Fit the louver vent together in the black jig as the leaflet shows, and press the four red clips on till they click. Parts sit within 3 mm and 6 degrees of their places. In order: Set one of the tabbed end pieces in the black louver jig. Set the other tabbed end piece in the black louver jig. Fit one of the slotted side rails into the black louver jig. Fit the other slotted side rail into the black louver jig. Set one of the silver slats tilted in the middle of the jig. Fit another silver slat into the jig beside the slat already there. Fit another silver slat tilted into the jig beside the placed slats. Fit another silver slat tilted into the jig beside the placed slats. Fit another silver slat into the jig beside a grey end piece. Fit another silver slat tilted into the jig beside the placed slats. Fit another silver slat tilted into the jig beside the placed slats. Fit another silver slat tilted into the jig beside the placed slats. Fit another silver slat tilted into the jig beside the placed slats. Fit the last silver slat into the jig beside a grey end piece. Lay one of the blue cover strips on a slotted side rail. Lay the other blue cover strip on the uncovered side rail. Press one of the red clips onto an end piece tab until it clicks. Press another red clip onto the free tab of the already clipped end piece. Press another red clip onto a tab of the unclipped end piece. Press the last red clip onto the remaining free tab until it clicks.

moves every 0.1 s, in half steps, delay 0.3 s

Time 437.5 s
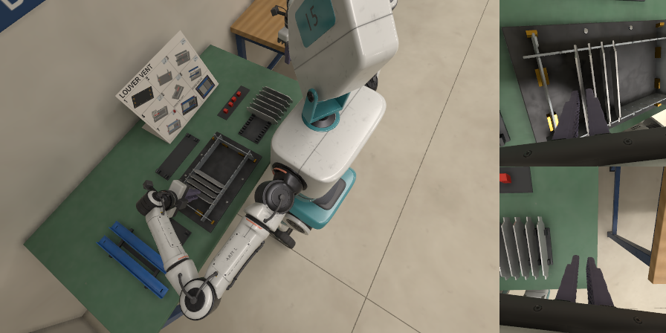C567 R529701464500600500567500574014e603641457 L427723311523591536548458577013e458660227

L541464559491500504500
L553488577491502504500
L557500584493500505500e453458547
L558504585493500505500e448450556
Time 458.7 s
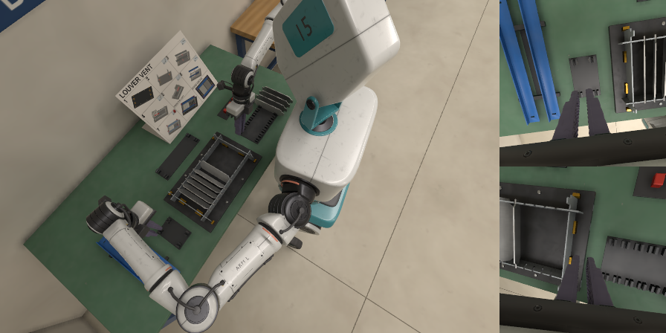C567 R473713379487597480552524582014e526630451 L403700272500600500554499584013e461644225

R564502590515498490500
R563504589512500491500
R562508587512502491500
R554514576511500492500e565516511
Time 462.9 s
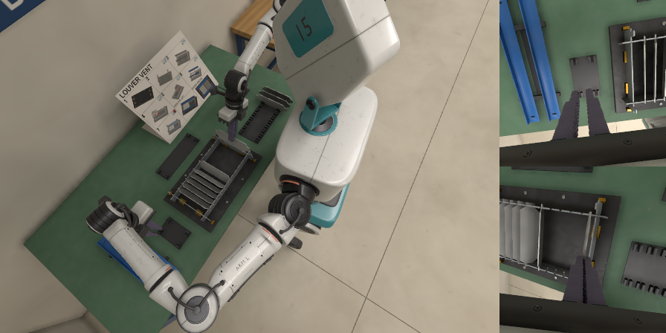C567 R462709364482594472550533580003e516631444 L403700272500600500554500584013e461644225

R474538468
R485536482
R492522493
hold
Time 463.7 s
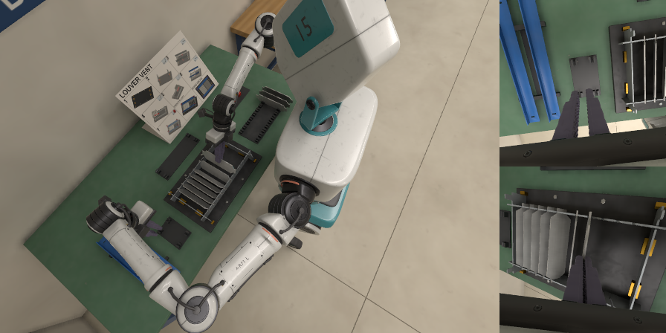C567 R449718346478591464548542577003e503637431 L403700272500600500554500584013e461644225

R497514494
R495520493499500502500
R493524492
R494524490
R496520491
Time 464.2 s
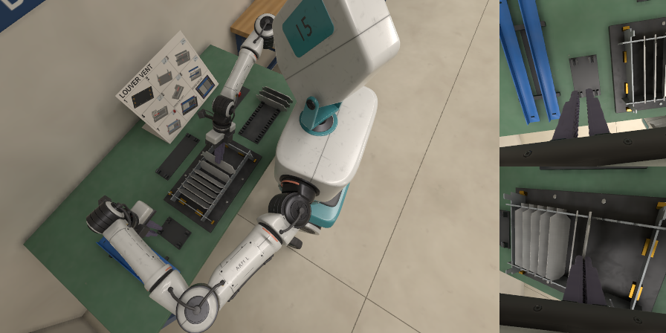C567 R449720345478591465548542577003e502638431 L403700272500600500554500584013e461644225

R497514494
hold
R500502500
hold
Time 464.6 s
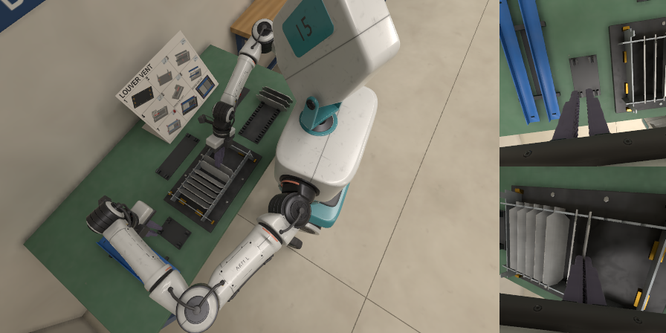C567 R448725343477590464548543577003e500641429 L403700272500600500554500584013e461644225

hold
R500502500500500500511
hold
hold
hold
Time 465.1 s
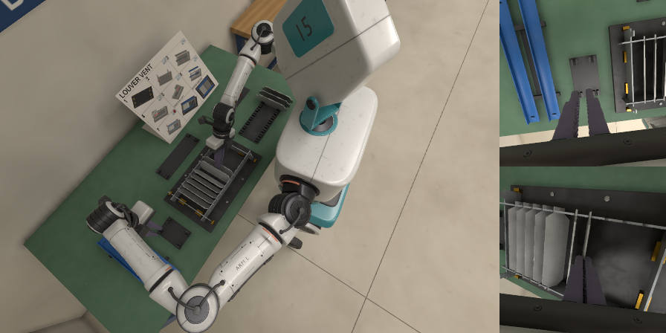C567 R447725343477590464548543577003e500642429 L403700272500600500554500584013e461644225

hold
hold
hold
hold
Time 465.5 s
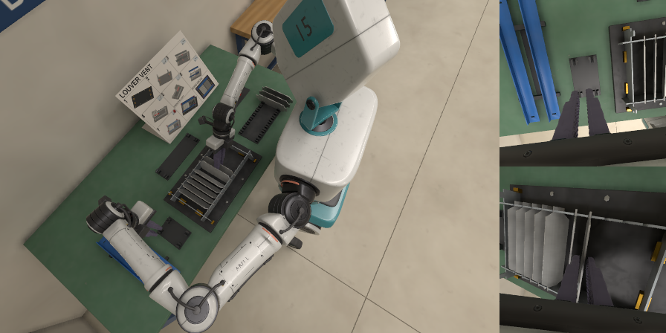C567 R447726343477590464548543577014e500642429 L403700272500600500554500584013e461644225

R503482506
R511464517
R524450539503500499500
R541446559506500497500
R551458576508500493500
R558478585509500491500
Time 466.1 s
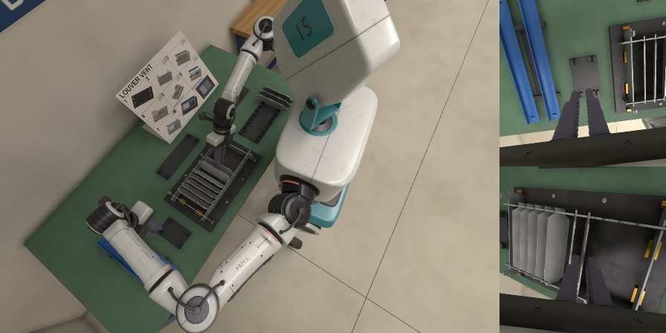C567 R449721346477590464548543577014e502640431 L403700272500600500554500584013e461644225

R561492588511500492500
R564500590514500492500e562484548
R564502590512498491500e566488546
R564502590512498491500
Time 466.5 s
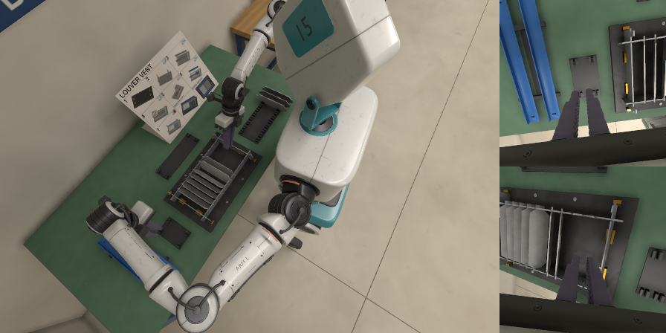C567 R461713363481593470550536579014e513633442 L403700272500600500554500584013e461644225

R564504590515500490500
R564504590515500490500
R564502590512500491500
R566502591512500491500e579506527
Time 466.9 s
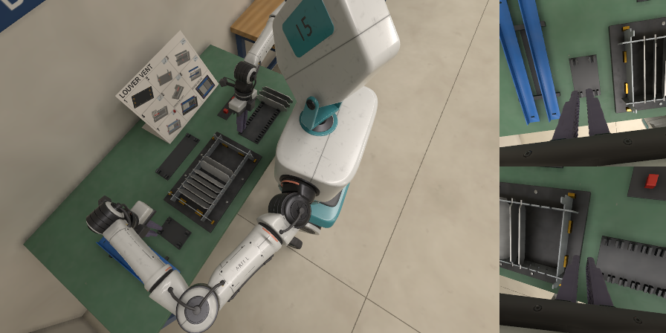C567 R475713383486597479551526582014e528631453 L403700272500600500554500584013e461644225

R564502590515500490500
R564502590515500490500
R563504592512500491500
R563506589512500491500
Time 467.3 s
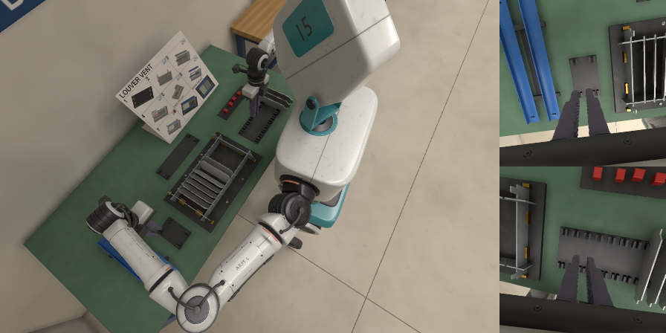C567 R489713402492599488552515584014e546633461 L403700272500600500554500584013e461644225

R554514576512500491500
R541524559510500494500
R524532536e525516500
R510534515504500497500
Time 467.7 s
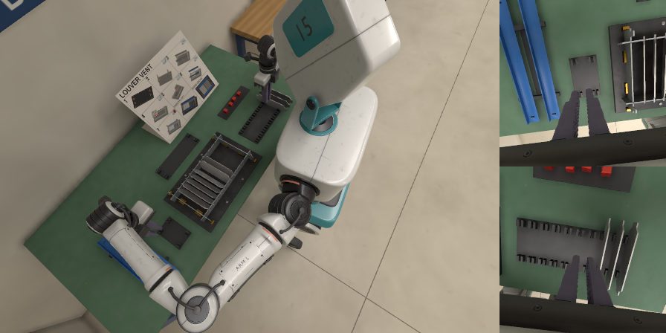C567 R503714421497600496553505585014e565639465 L403700272500600500554500584013e461644225

R503520504
hold
hold
R503514499500502500500
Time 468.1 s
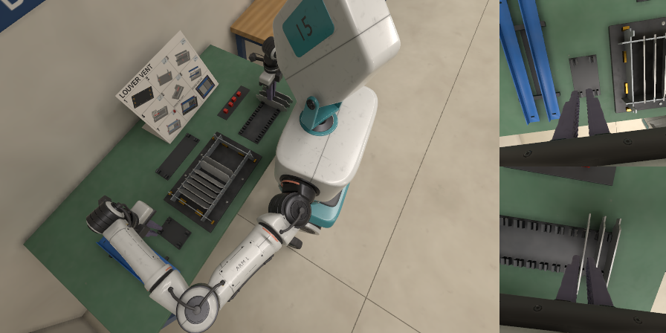C567 R507720428500600500553500585014e572643466 L403700272500600500554500584013e461644225

R503530499
R501536498
R501532498
R500520500
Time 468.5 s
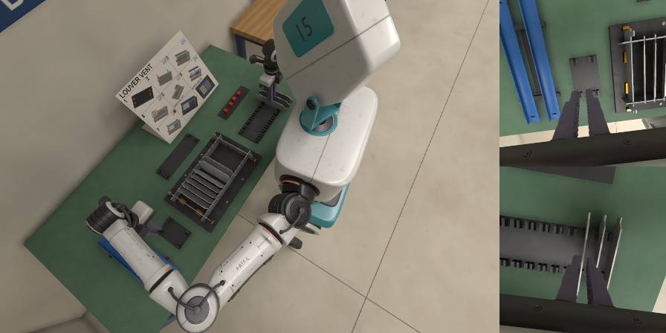C567 R508723428500600500554500584014e571643466 L403700272500600500554500584013e461644225

R500506500500500500500
hold
R500498500500500500487
hold
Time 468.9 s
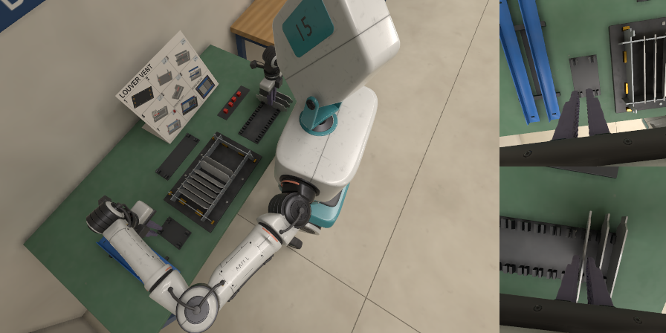C567 R508728428500600500554500584014e570645466 L403700272500600500554500584013e461644225

hold
hold
hold
hold
hold
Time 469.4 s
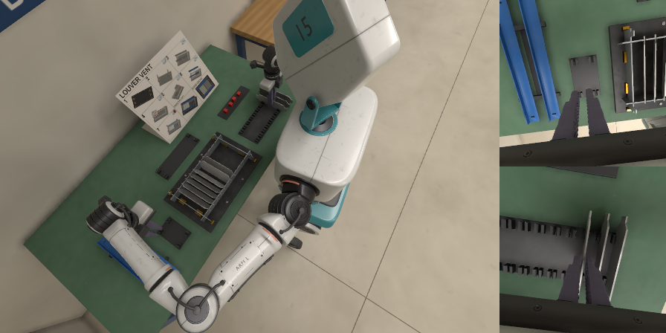C567 R508728428500600500554500584003e570645466 L403700272500600500554500584013e461644225

hold
R498482499
R494462494
R478454470495500502500
R458458440490500506500e453464494
R443468421489500508500e430462491
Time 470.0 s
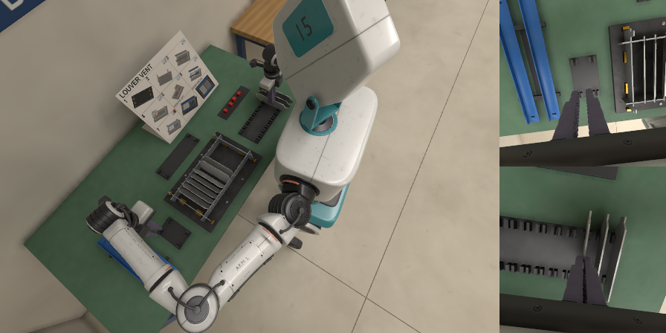C567 R507725428500600500554500584003e570645466 L403700272500600500554500584013e461644225

R436476412486500508500e421468486
R434482409484500509500e420470479
R433484406484500509500e421478477
R433484406485500510500e421484473
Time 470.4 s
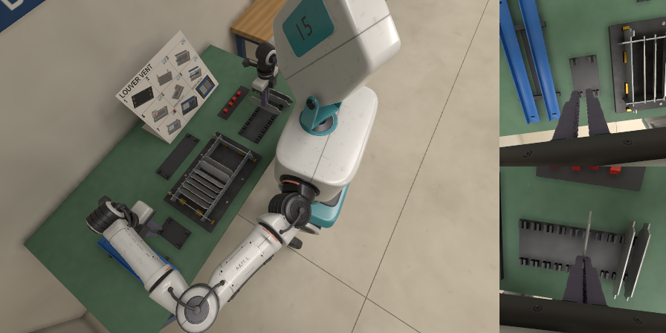C567 R497717414496600494554507584003e560638465 L403700272500600500554500584013e461644225

R432484408485500510500
R432484408485500510500
R433484406485500510500
R433486406484500512500
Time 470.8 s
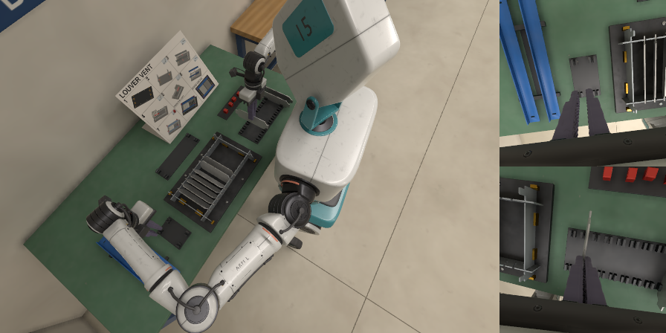C567 R483714393490598483553520583003e542632459 L403700272500600500554500584013e461644225

R432486408484500512500e436500458
R433492410485500510500e438502454
R436504417486500508500e441510454
R449518431490500506500
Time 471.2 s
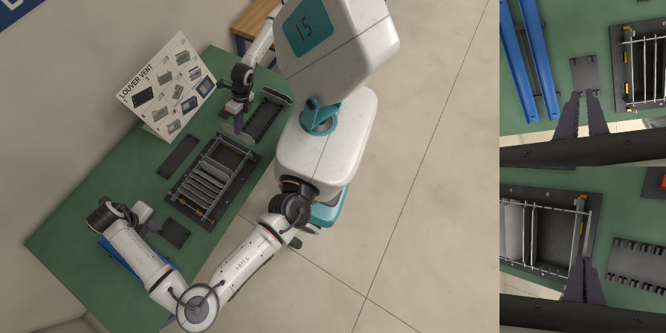C567 R468710372483595473551532580003e525631451 L403700272500600500554500584013e461644225

R462528449493500505500
R474536468
R484536480
R491522491
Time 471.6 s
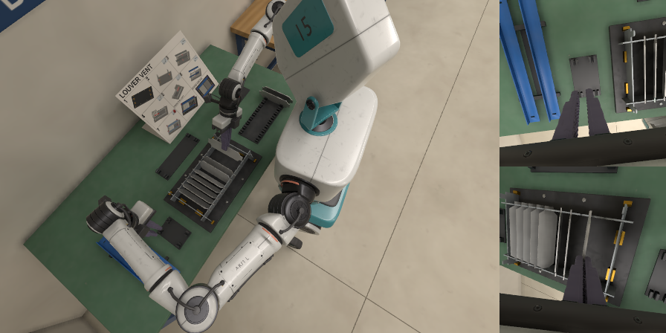C567 R456712355479591465549541577003e512633441 L403700272500600500554500584013e461644225

hold
hold
hold
R499502497499500502500
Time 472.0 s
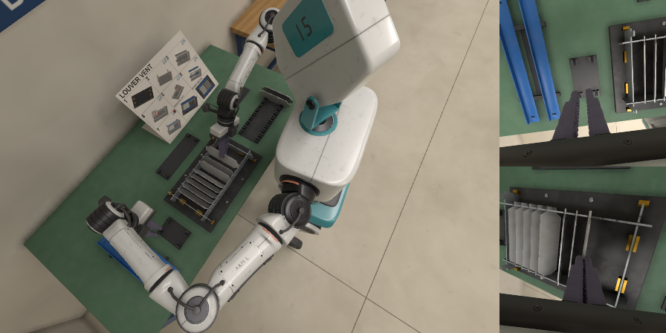C567 R453718351478591464548542577003e507637437 L403700272500600500554500584013e461644225

R500506496
R498514495
R495520493502500501500
R494524490
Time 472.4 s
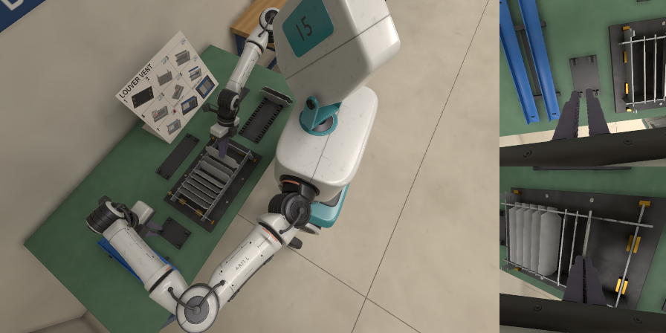C567 R453719351477590464548543577003e507637437 L403700272500600500554500584013e461644225

R494524490
R495520493
R497514494
hold
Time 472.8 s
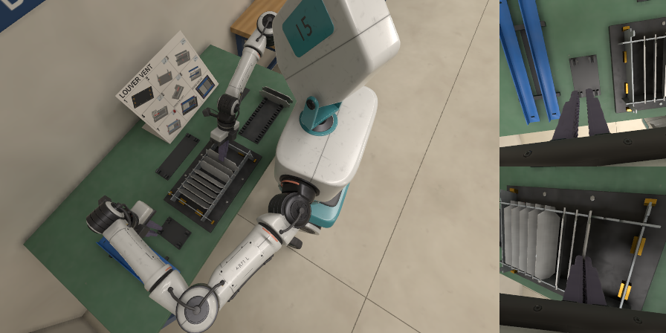C567 R452723349477591464548542577003e505639435 L403700272500600500554500584013e461644225

hold
hold
R500502500500500500511
hold
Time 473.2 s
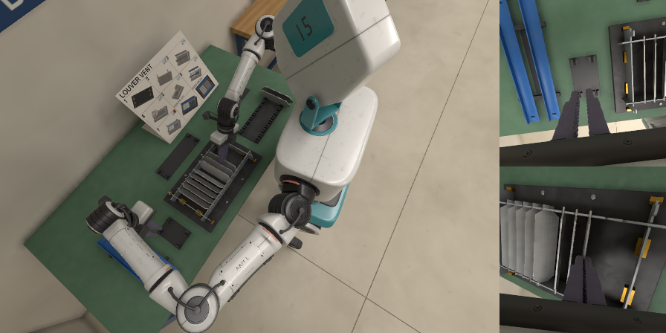C567 R451725348477590464548543577003e503641433 L403700272500600500554500584013e461644225

hold
hold
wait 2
R504482509
R511462517
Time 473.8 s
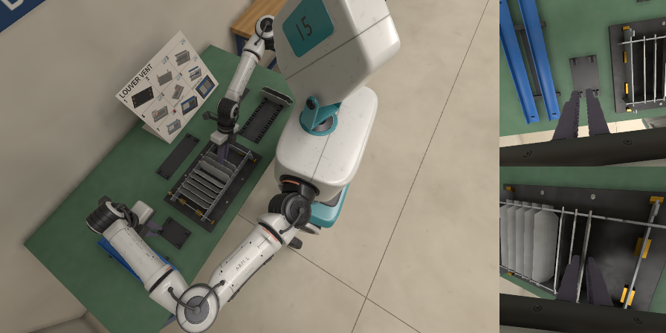C567 R451726348477590464548543577014e503641433 L403700272500600500554500584013e461644225

R524446539503500499500
R539442558504500497500
R552458575507500495500
R560478586511500492500e566474550
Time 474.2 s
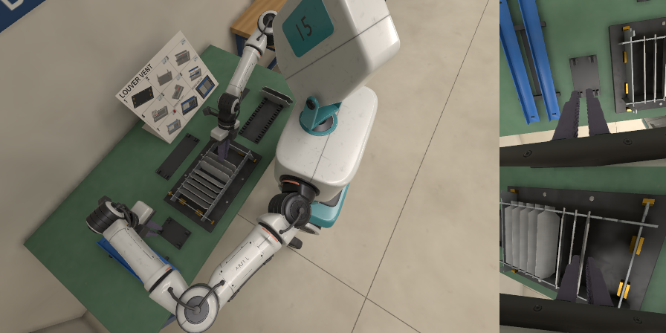C567 R453720351477591464548542577014e505639436 L403700272500600500554500584013e461644225

R563492589512500491500
R564500590512500491500
R566504591512500491500
R565504593514500492500
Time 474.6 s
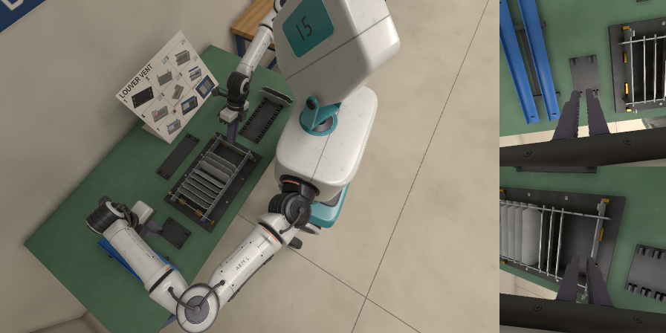C567 R465712368480593470550536579014e518632447 L403700272500600500554500584013e461644225

R565504593515500490500e575500534
R563504592513500489500e576500528
R564504590512500491500
R566504591514500492500
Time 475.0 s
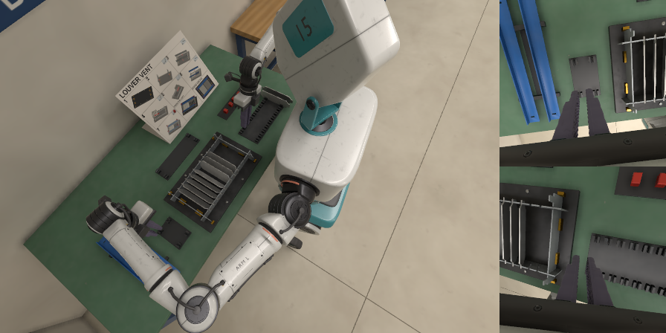C567 R479712388485597479552526582014e535632457 L403700272500600500554500584013e461644225

R565502593515500490500
R565502593513500489500
R566504591513500489500
R563508589514500492500
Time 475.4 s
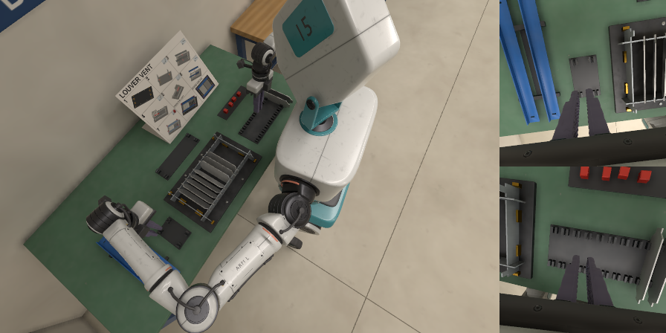C567 R493713408491599488553515583014e554635463 L403700272500600500554500584013e461644225

R553516577511500492500
R542524560509500491500
R525532537507500495500
R510534515
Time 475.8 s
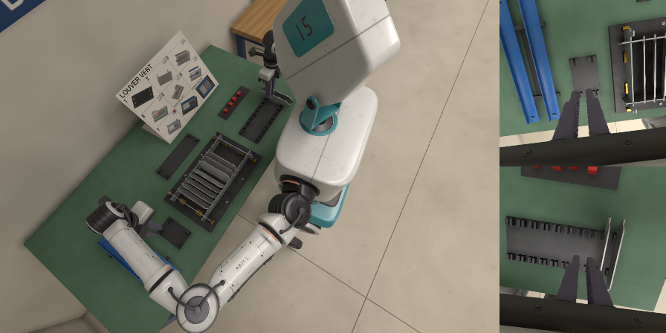C567 R507714427496600496554505584014e573643466 L403700272500600500554499584013e461644225

R503522504
hold
hold
hold
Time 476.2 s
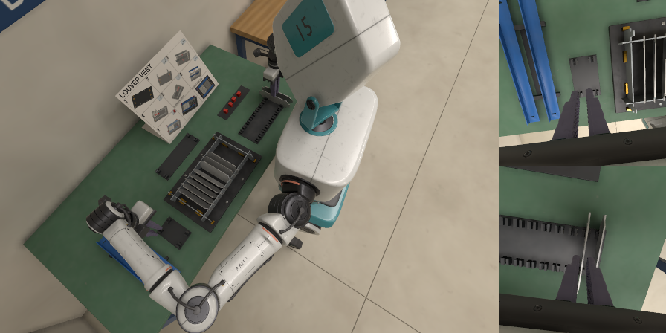C567 R511721434499600499554501584014e580648465 L403700272500600500554500584013e461644225

R500514500e494496499
R500528500501500498500e495492502
R500532500e490502501
R500530500
R500520500
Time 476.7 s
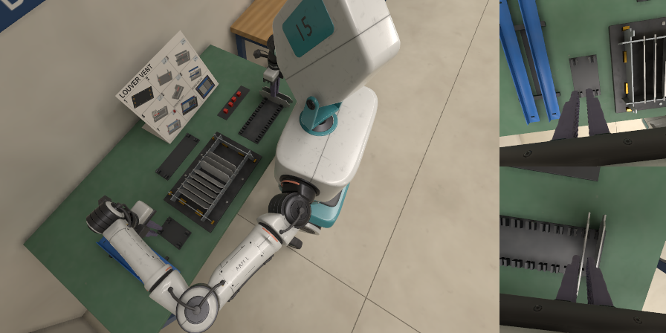C567 R511722434500600500554500584014e580648465 L403700272500600500554500584013e461644225

hold
hold
R500500500500500500487
hold
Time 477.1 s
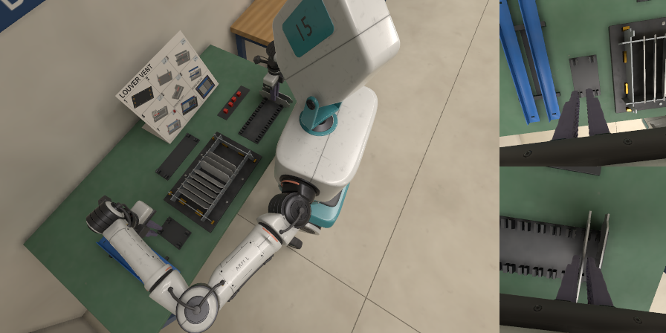C567 R511728434500600500554500584014e578648466 L403700272500600500554500584013e461644225

hold
hold
hold
hold
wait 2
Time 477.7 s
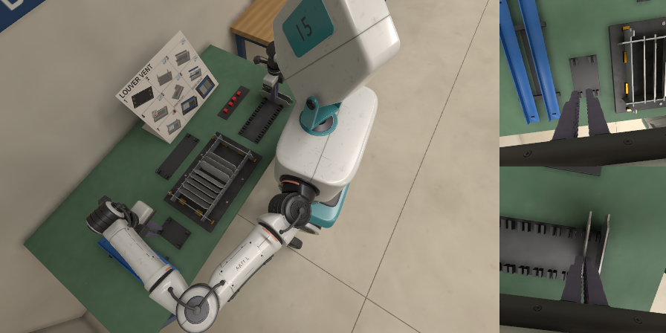C567 R511728434500600500554500584003e578648466 L403700272500600500554500584013e461644225

R500482500
R497464496
R484452475496500503500
R469450453493500505500
R453460435490500506500
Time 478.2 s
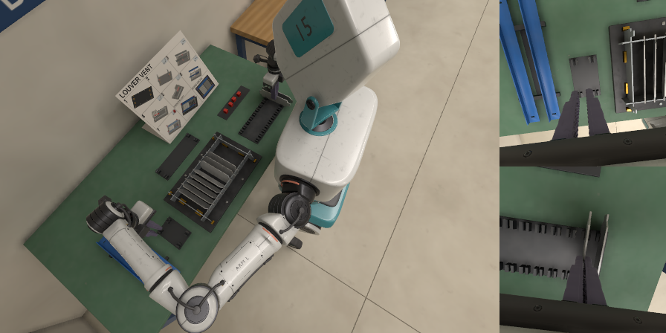C567 R511726434500600500554500584003e578648466 L403700272500600500554500584013e461644225

R442474422487500507500
R439484416487500507500
R438488413486500508500e423468490
R438488413485500510500e426472484
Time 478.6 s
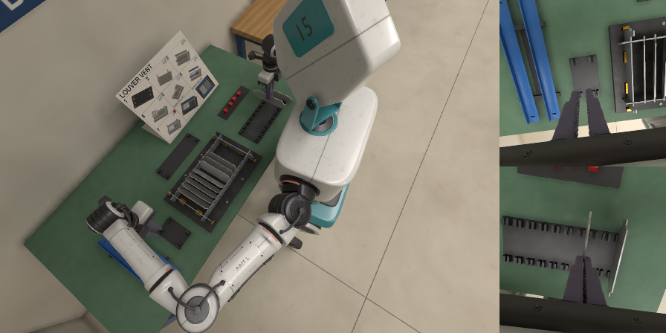C567 R503716422497600495554506584003e571643466 L403700272500600500554500584013e461644225

R439488416485500510500e428480481
R437488415485500510500e429486479
R438488413485500510500e428488474
R438488413486500508500e428488469
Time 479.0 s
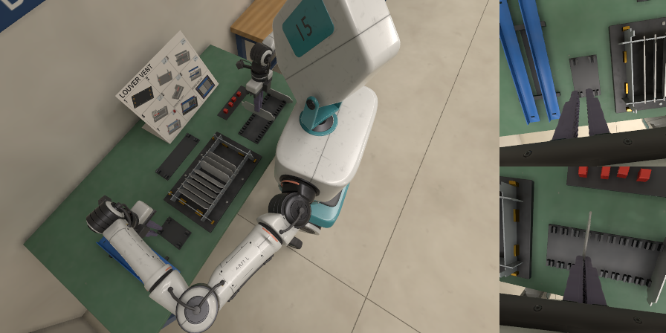C567 R490713404491598485553517583003e553636463 L403700272500600500554500584013e461644225

R437488415486500508500
R437488415487500511500
R437490415487500511500
R441500421488500509500
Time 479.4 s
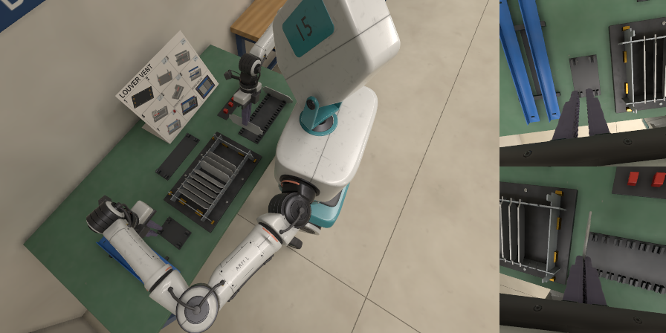C567 R476711384485596476551528581003e536632458 L403700272500600500554500584013e461644225

R446510429489500508500
R457520442492500507500
R467530457494500506500e464512473
R477534471
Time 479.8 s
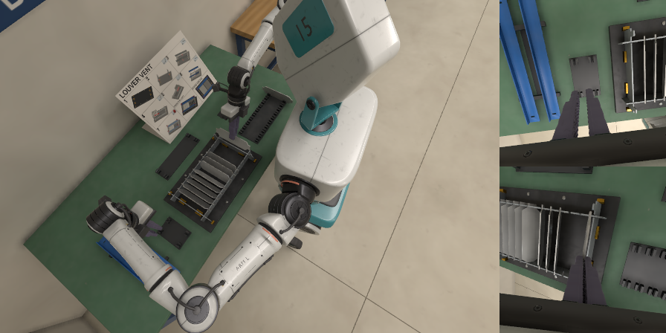C567 R463710366480592468549538578003e522633449 L403700272500600500554500584013e461644225

R486532483
R493520492
hold
hold
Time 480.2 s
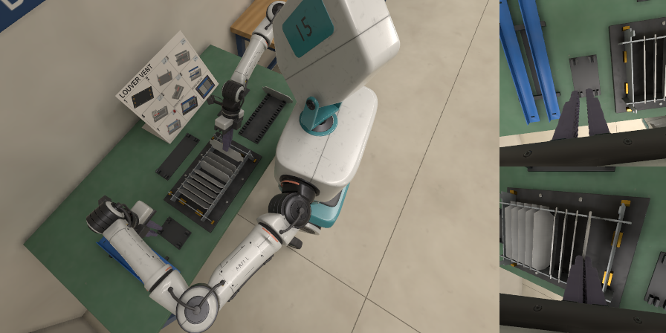C567 R457716357478591464548542577003e513636443 L403700272500600500554500584013e461644225

hold
R500502500498500499500
R498506499
R496514495
R495520493
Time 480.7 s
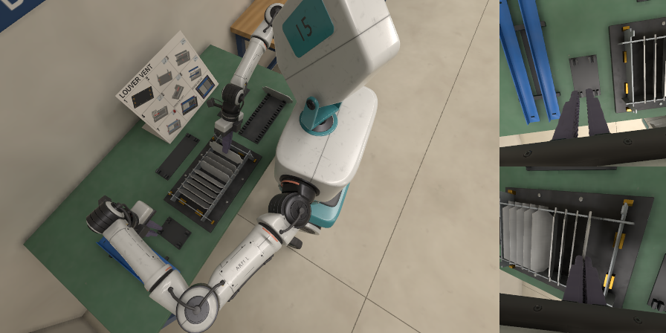C567 R456718357477591464548542577003e511637442 L403700272500600500554500584013e461644225

R493524492
R494524490
R496520491
R497514494
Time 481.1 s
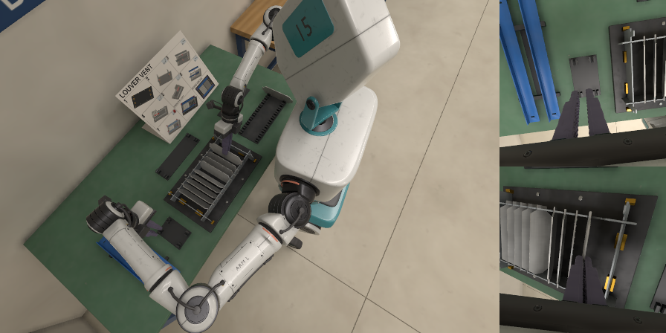C567 R456721356478590464548543577003e510639441 L403700272500600500554500584013e461644225

R498508499
hold
R500500500
hold
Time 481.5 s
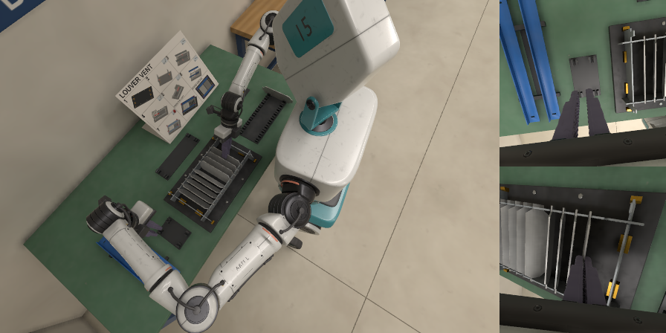C567 R455725354478590464548543577003e507641439 L403700272500600500554500584013e461644225

R500500500500500500511
hold
hold
hold
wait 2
